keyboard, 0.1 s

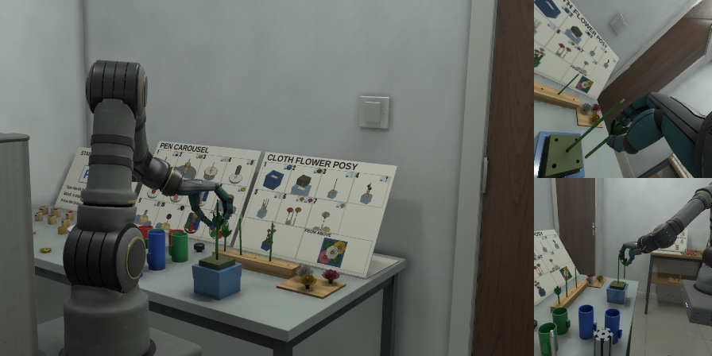R -104 310 1321, 41 91 10, 88 -42 20, 26, tips 13 19 104, 17 57 105, 3 58 105. Base. Camera 491, 0 16 99, 100 -2 0

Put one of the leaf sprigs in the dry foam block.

> x3
